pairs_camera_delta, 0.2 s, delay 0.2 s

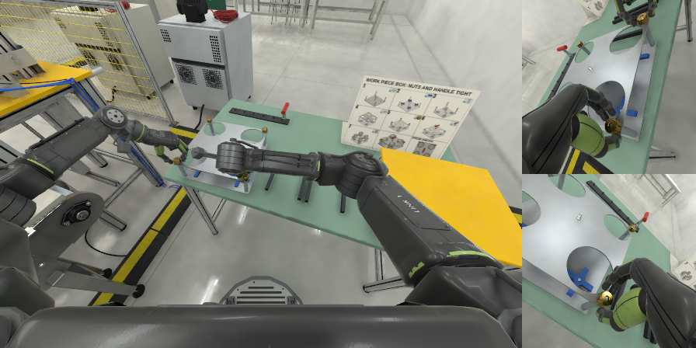R -58 3 613, -1 62 78, 24 -76 60, 28, tips 15 25 124, 24 69 125, 7 68 125, -10 41 66, -21 39 60. L -320 -56 660, 0 61 79, -90 34 -26, 28, tips 15 -25 124, 23 -69 125, 6 -68 125, -9 -40 66, -21 -39 59. Base. Head 0 52. Camera 592, 0 -62 -79

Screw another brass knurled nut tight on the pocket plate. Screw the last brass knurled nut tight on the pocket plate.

R: position x=+2 y=+0 z=+1 rotation rx=+0.5 ry=-24.4 rz=-30.4 grip=+1 thumb thumb_x=+0 thumb_y=+1 thumb_z=+0 index index_x=+0 index_y=+0 index_z=+0 middle middle_x=+0 middle_y=+0 middle_z=+0 ring ring_x=+0 ring_y=+0 ring_z=-1 little little_x=+1 little_y=+0 little_z=-1 | L: position x=+0 y=+0 z=+0 rotation rx=-0.3 ry=-20.7 rz=-26.9 grip=-1 thumb thumb_x=+0 thumb_y=+0 thumb_z=+0 index index_x=+0 index_y=+0 index_z=+0 middle middle_x=+0 middle_y=-1 middle_z=+0 ring ring_x=+0 ring_y=+0 ring_z=-1 little little_x=+1 little_y=+0 little_z=+1 | base forward=+0 left=+0 turn_left=+0.0
